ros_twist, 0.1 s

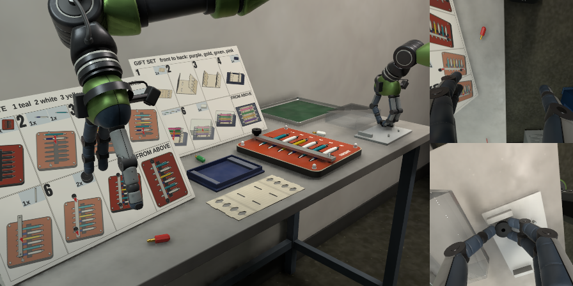R 448 -195 30, -4 1 -100, -99 14 4, 17, tips 0 -17 144, 12 19 146, -12 15 146. L 224 842 187, -1 0 -100, -100 2 1, 126, tips 0 75 145, 12 -74 147, -12 -74 147. Base. Camera -320 1050 449, 76 -55 -34, -58 -81 -1

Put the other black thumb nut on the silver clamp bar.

right_twist: {linear: {x: -0.020, y: 0.041, z: 0.095}, angular: {x: -0.01, y: 0.01, z: 0.17}}
right_gripper: {position: 0.002}
right_thumb: {thumb_x: 0.000, thumb_y: -0.016, thumb_z: 0.008}
right_index: {index_x: 0.000, index_y: 0.016, index_z: 0.008}
right_middle: {middle_x: 0.000, middle_y: 0.027, middle_z: 0.010}
left_twist: {linear: {x: 0.000, y: 0.000, z: 0.000}, angular: {x: 0.00, y: 0.00, z: 0.00}}
left_gripper: {position: 0.126}
left_thumb: {thumb_x: 0.000, thumb_y: 0.000, thumb_z: 0.000}
left_index: {index_x: 0.000, index_y: 0.000, index_z: 0.000}
left_middle: {middle_x: 0.000, middle_y: 0.000, middle_z: 0.000}
cmd_vel: {linear: {x: 0.000, y: 0.000}, angular: {z: 0.00}}
